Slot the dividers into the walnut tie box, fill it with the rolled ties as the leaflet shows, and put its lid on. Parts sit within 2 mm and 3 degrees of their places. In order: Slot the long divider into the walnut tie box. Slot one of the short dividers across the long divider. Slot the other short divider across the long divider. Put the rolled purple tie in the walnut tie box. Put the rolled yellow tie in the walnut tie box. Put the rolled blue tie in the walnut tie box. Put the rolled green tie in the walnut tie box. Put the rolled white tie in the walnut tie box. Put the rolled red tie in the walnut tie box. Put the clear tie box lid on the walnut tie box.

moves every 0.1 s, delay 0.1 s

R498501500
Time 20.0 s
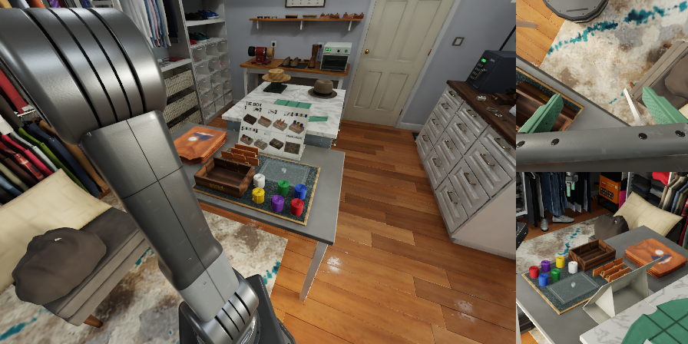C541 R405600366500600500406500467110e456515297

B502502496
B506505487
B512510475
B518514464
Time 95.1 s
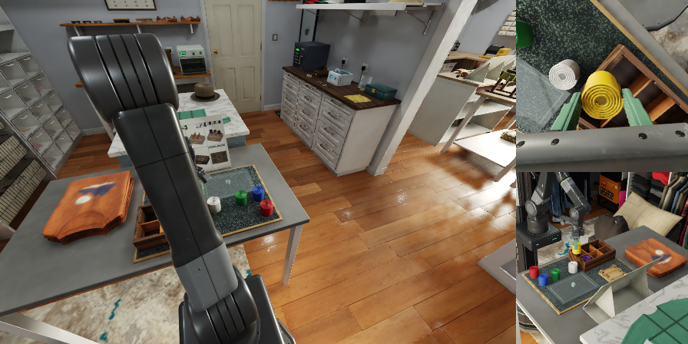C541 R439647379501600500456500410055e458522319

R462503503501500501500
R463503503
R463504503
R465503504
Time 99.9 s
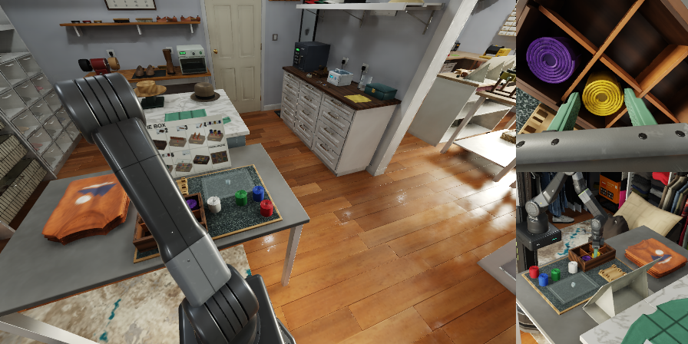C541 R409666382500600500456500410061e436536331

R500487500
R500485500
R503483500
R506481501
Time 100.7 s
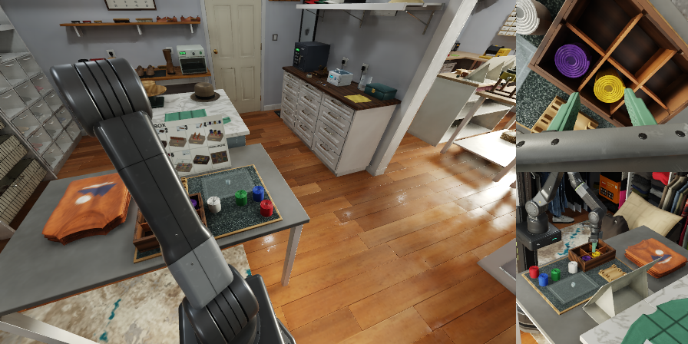C541 R414653384500600500456500410061e444530326

R530501510
R531501510
R532501510
R532501509500500500504
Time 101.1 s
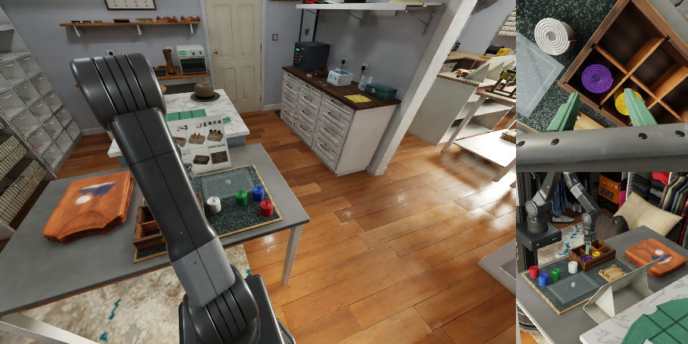C541 R427652389500600500456500410061e450528328

R531501509
R531501509
R531501509
R531501508500500500508
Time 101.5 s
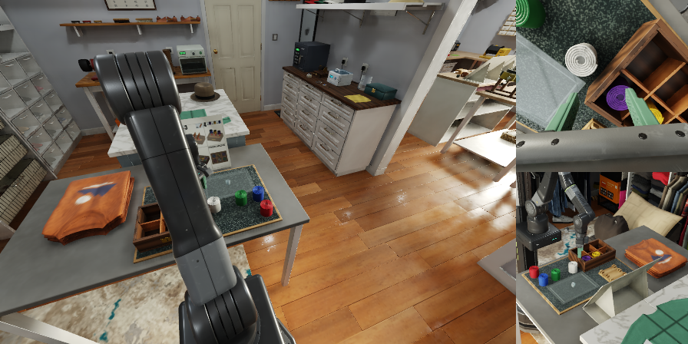C541 R441653393500600500456500410065e456528331

R532501509
R532501509
R531500509
R530499509
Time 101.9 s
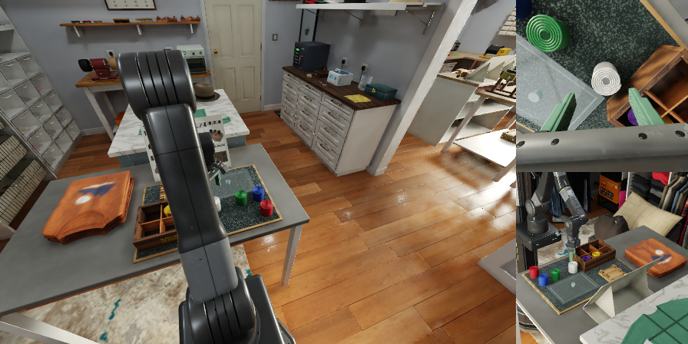C541 R453653397499600500456499410073e462528334

R530499509
R531500510
R531501510
R531502510
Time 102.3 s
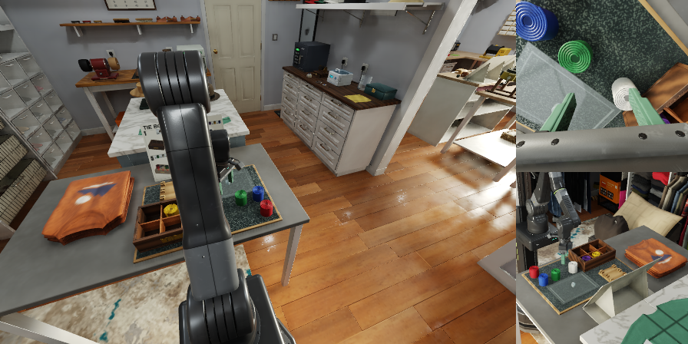C541 R468652402499600500456499410073e468529337

R530502509500499500500
R530501508
R529500508
R528500509
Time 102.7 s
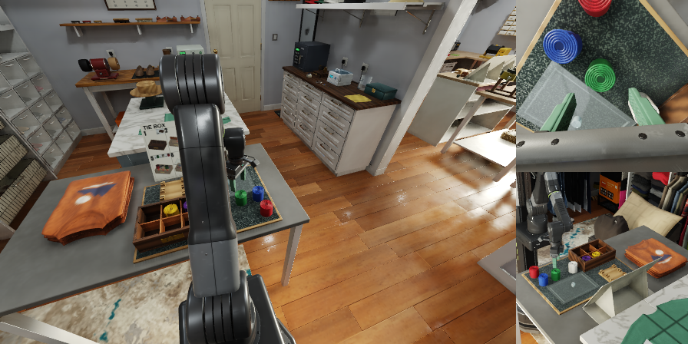C541 R481653406499600499457499410073e474530341

R527501508
R525501507
R523501506
R520502507
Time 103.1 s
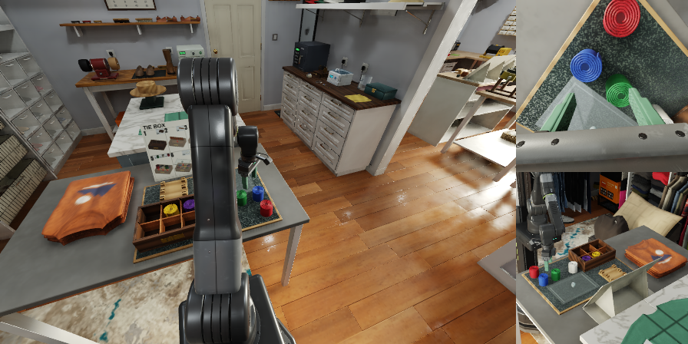C541 R493653410499600499457499410073e480532344

R516507505
R512511503
R507512502
R503511501
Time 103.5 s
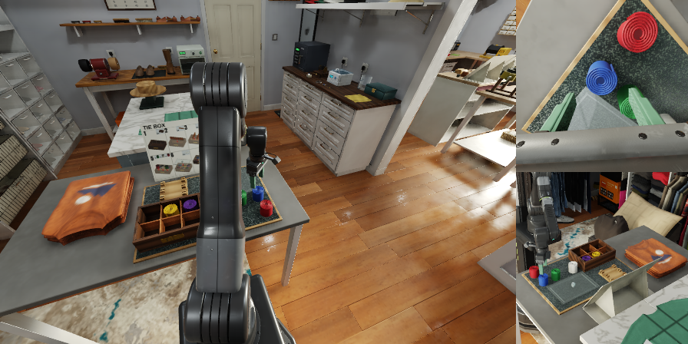C541 R501655413499600499457499410073e483535347

R501509499
R500508498
R499506499
R499503499
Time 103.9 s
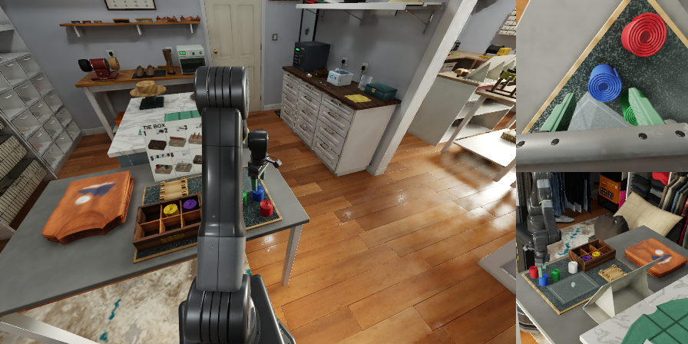C541 R502660413499600499457499410073e484537350

hold
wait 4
R499501499
R498501499
hold
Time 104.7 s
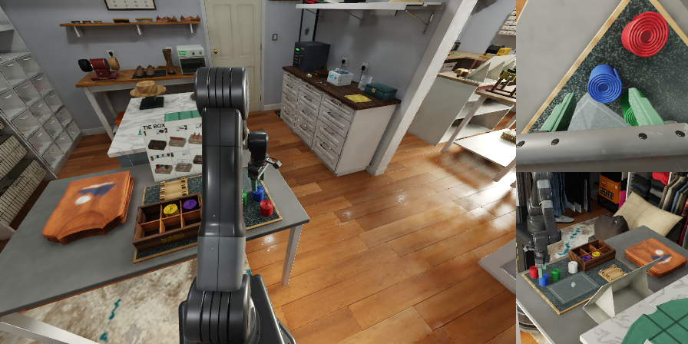C541 R501660413499600500457499410073e484537350

hold
hold
R500503498
R500507498
R500512498
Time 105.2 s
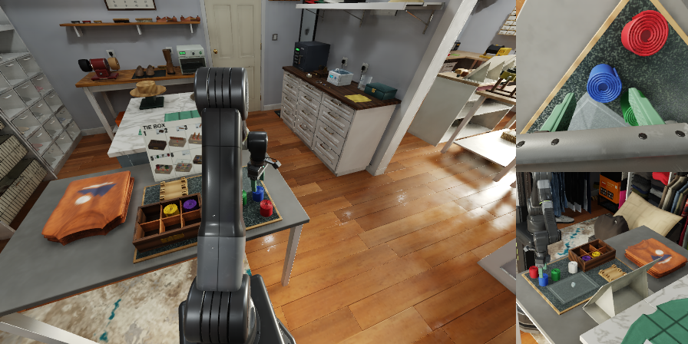C541 R501661413499600500457499410073e484537351

R500515499
R500516498501501499500
R500516497
R500512497
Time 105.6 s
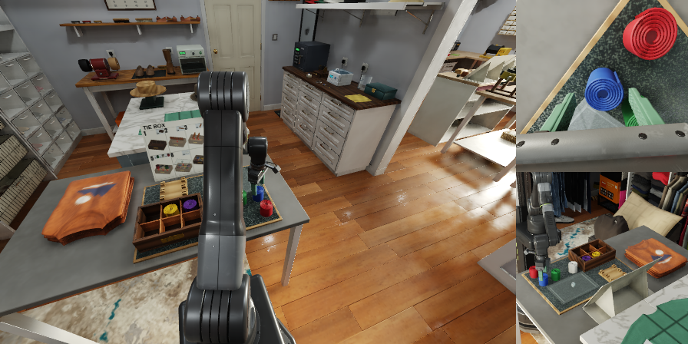C541 R501666413499600500456499410073e484540354

R501508498
R500505498
R500502499
hold
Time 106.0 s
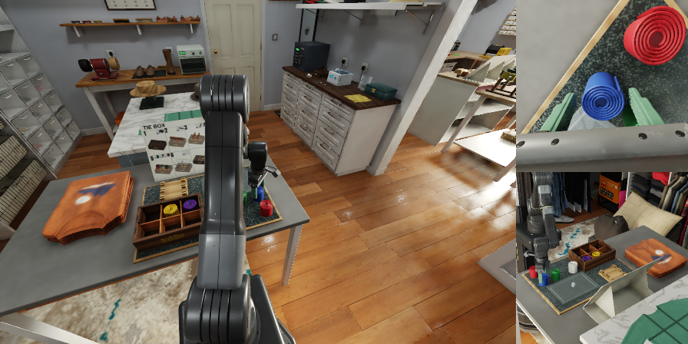C541 R502671412500600500456500410073e484542356

hold
R499500499500500500460
R499500499500500500460
R500500499500500500460
hold
R500500499500500500460
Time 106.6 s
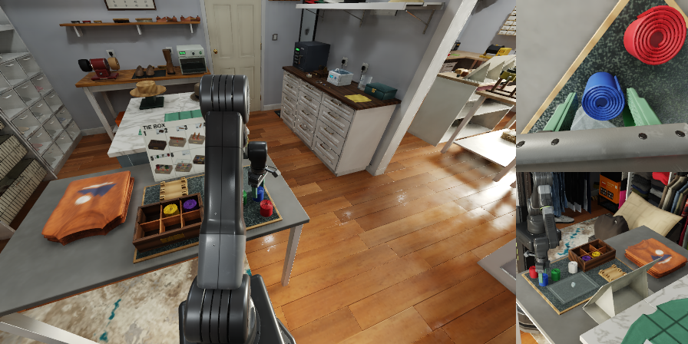C541 R502671412500600500456500410057e484542356

R499501499500500500490
R499501499500500500490
R499501499500500500490
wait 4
R500500498
R500498498
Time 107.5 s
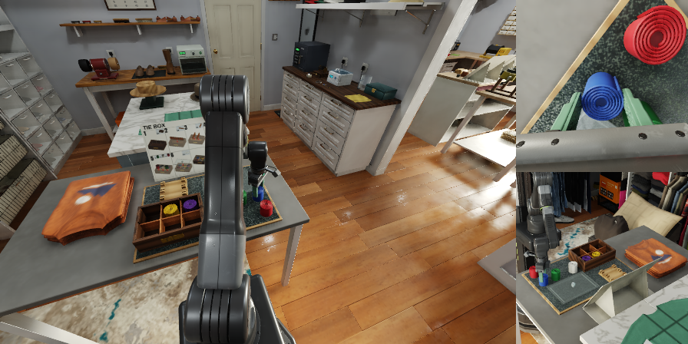C541 R502671412500600500456500410055e484542356

R499495499
R499493499
R500490499
R500487499
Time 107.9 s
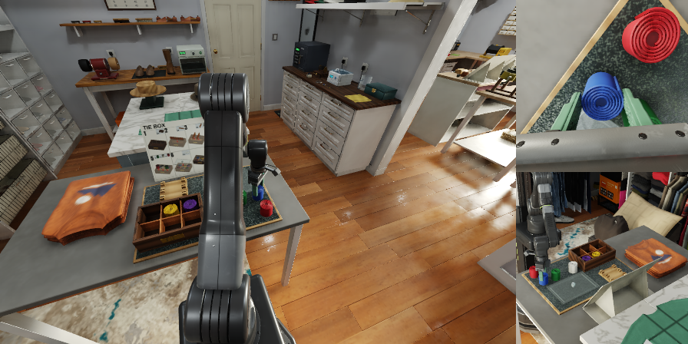C541 R501668412500600500456500410055e484541354

R500485499
R499483499
R499480499
R499478499
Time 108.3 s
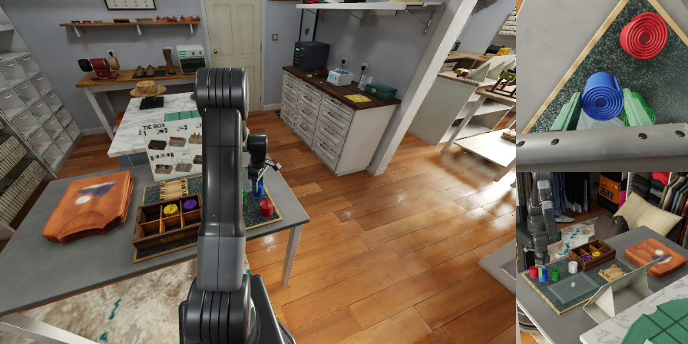C541 R501661412500600500456500410055e484537351

R497476499
R493474498
R485477494
R476483490
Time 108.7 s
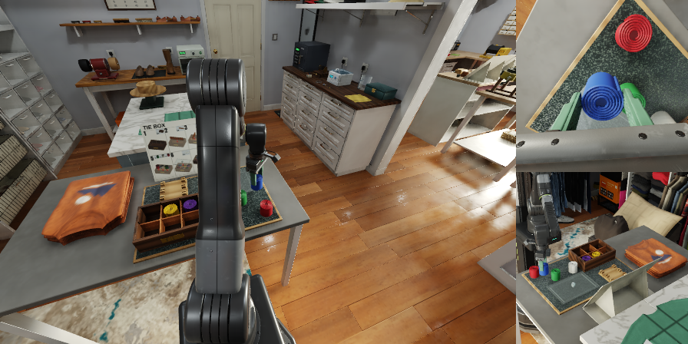C541 R499650412500600500456500410055e483532344

R469492488
R465499487
R463500487
R463500487
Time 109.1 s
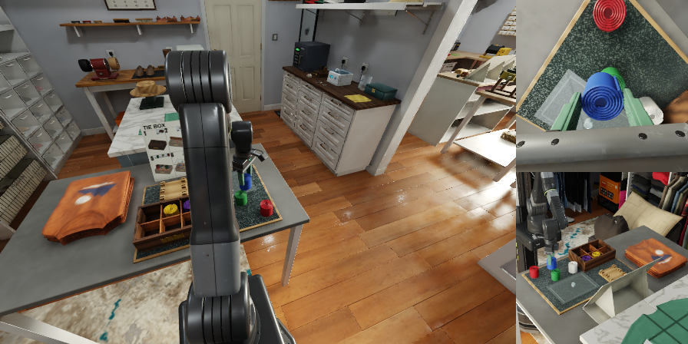C541 R488647408500600500456500410055e477528338

R464500486
R464501486
R464501486
R464500487
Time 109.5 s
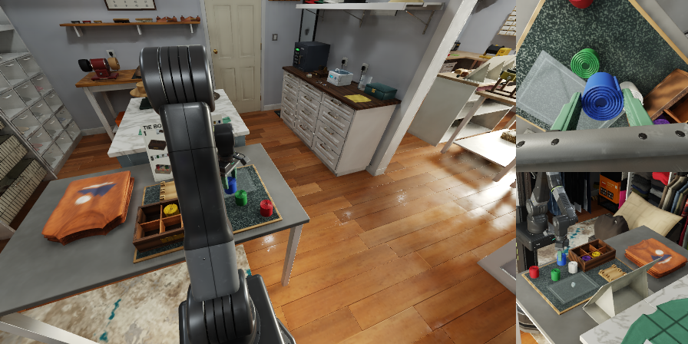C541 R469647401500600500456500410055e470526334

R464500488
R464501488
R463501487
R463501487
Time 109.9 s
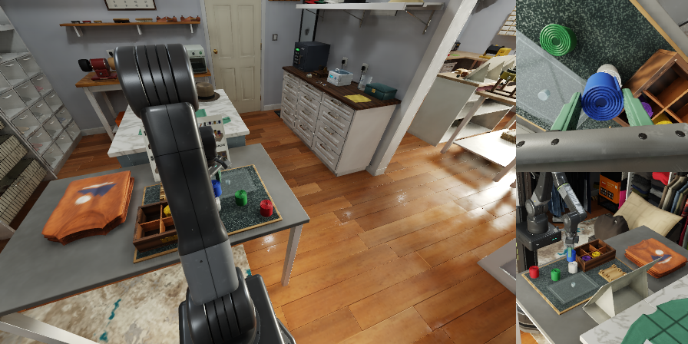C541 R453647396500600500456500410055e463525330

R464501486
R464501486
R464500486
R464501487
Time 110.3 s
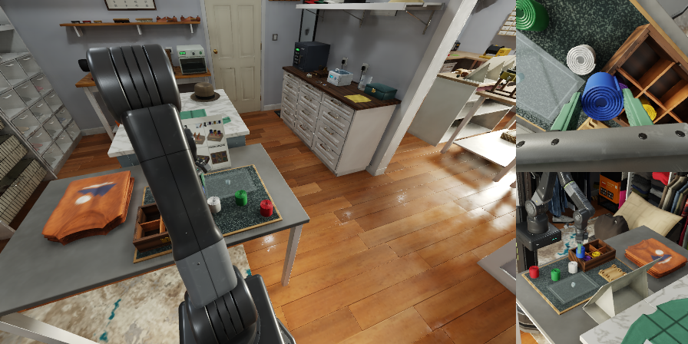C541 R437647390500600500456500410055e457525326

R464501487
R464501487
R464502487
R464502487
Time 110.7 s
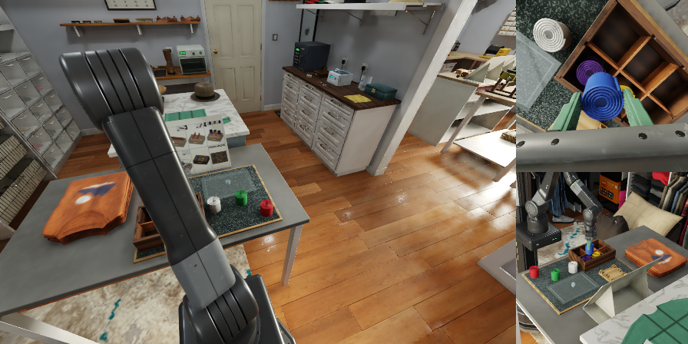C541 R421647385500600500456500410055e450526324

R464501487
R464500487
R466500488
R469501490
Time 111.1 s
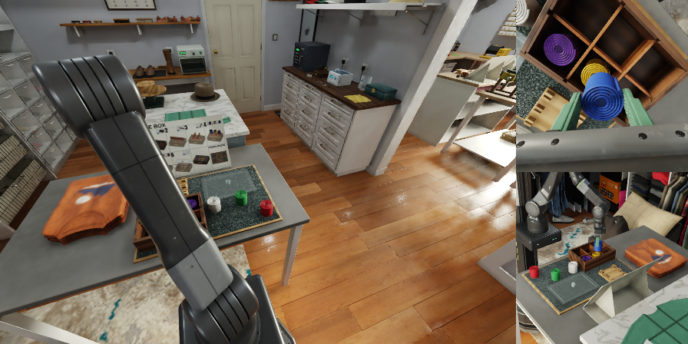C541 R404647379500600500456500410055e442528321

R473503490
R477506490501499500500
R483511493
R490518496500500501500
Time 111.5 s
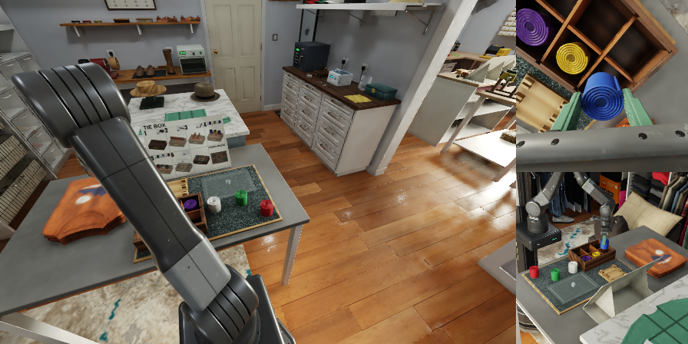C540 R393649375501600501457501410055e436530320

R497520499
R500518499
R501516499
R501513500
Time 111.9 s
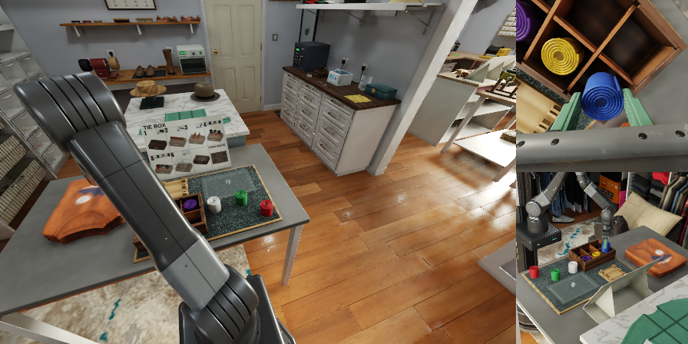C541 R391657375500600500456500410055e431534322

R502511500
R501508500
R501505499
hold
